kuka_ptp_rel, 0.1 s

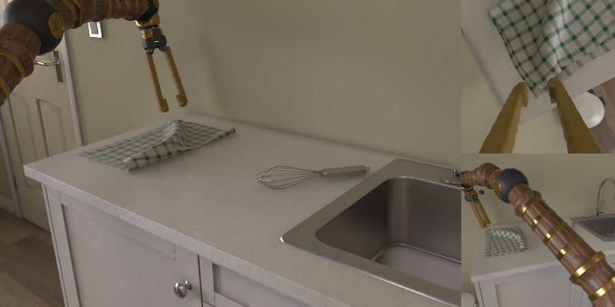R joints -25 56 39 -15 90 139, 1079 414 978, 3 -27 -96, -92 37 -14, 42. Camera 24 -800 1377, 69 64 -34, 66 -75 -5

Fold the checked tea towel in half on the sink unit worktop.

PTP_REL {A1 1.08, A2 -1.56, A3 2.78, A4 2.84, A5 -2.16, A6 1.40}
GRIP(42.7)
